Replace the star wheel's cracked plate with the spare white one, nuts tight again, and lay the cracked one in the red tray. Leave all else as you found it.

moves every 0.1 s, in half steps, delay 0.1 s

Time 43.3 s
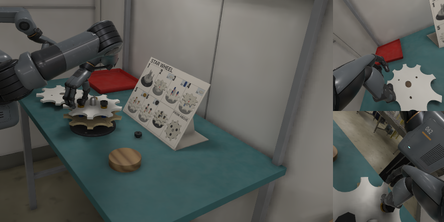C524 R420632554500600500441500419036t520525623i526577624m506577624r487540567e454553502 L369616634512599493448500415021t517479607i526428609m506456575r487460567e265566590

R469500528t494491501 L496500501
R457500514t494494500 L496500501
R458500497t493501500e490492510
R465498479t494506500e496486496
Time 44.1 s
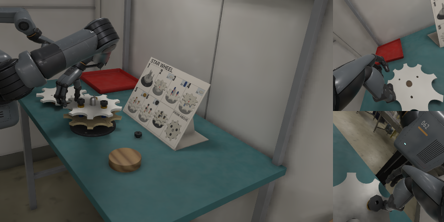C524 R411632556500600500441500419049t510511623i526577624m506577624r487540567e452552505 L368616635512599493448500414021t517479607i526428609m506456575r487460567e265566589

R544502482t508504500 L504500499
R547502502t507499500
R538502521t505495500
R521502535t503493501
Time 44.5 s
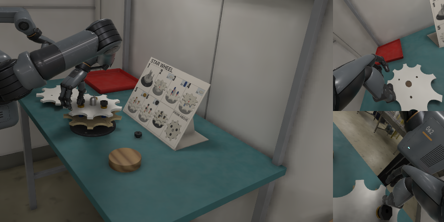C524 R417632552500600500442500419036t515524623i526577624m506577624r487540567e455552500 L368616634512599493448500415021t517479607i526428609m506456575r487460567e265566590

R498500541t500495501
R480498539t497494501 L494500500
R466498528t495495500
R455500517t493498500
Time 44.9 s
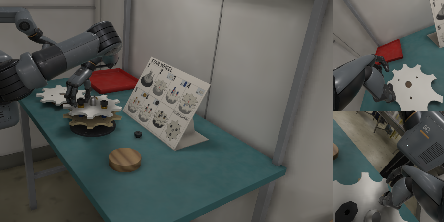C524 R420632559500600500441500419042t523518624i526577624m506577624r487540567e453554505 L369616634512599493448500415021t517479607i526428609m506456575r487460567e265566590

R456496507t493503499
R463492500t495505499
R479482498t499504500e490484504
R500474500t502502500
